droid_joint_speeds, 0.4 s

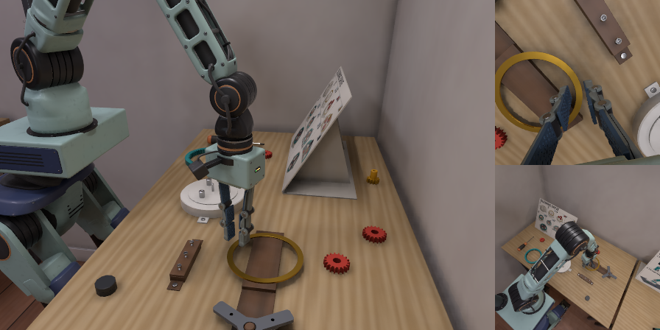R joints 23 39 10 112 -11 30 -73, 463 -117 43, -1 1 -100, -92 38 1, 24. Torso joints 355. Base. Camera 600 -701 466, -17 89 -42, 98 19 -1

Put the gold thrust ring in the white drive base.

[-0.01, 0.08, -0.02, -0.01, -0.02, -0.07, 0.01, 0.83, 0.000, 0.000, 0.000, 0.000]
